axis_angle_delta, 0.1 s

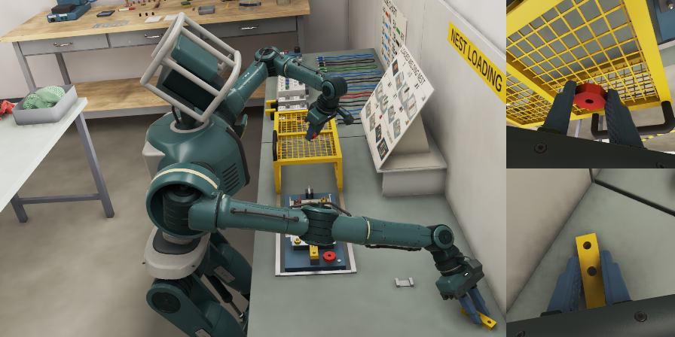R 727 -254 16, 45 -46 -77, -71 -71 0, 22. L 332 348 199, -35 28 -89, -62 -78 0, 32. Base. Camera 381 -1114 986, -15 84 -52, 99 11 -11

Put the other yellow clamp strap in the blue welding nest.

right position: -0.9 0.7 2.3; rotation: -0.04 0.18 0.98 0.5; gripper: 0.0
left position: 0.0 0.0 0.0; gripper: 0.0
base: 0.0 0.0 0.0
